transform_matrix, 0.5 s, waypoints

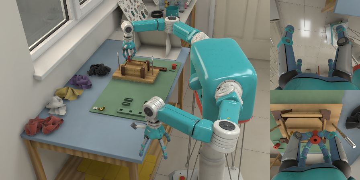R 468 -533 151, 0 0 -100, 38 -93 0, 21, tips 0 -17 123, 18 0 123, 0 18 123, -17 0 123. L 384 397 217, 0 0 -100, 51 -86 0, 126, tips 0 73 123, 73 0 123, 0 -73 123, -73 0 123. Base. Camera 460 1419 1224, -1 -82 -57, -100 5 -6
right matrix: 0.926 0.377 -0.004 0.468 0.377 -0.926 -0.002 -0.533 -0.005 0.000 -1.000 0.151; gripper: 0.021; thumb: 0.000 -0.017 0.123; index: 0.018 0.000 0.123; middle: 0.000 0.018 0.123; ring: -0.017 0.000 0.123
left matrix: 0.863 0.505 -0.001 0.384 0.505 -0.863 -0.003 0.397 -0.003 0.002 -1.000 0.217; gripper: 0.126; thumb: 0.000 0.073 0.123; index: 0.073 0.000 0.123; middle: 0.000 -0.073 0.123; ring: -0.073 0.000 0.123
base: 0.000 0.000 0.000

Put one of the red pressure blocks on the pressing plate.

right matrix: 0.926 0.377 -0.004 0.468 0.377 -0.926 -0.002 -0.533 -0.005 0.000 -1.000 0.146; gripper: 0.006; thumb: 0.000 -0.003 0.116; index: -0.001 0.000 0.112; middle: 0.002 -0.002 0.113; ring: 0.002 0.000 0.112
base: 0.000 0.000 -0.001
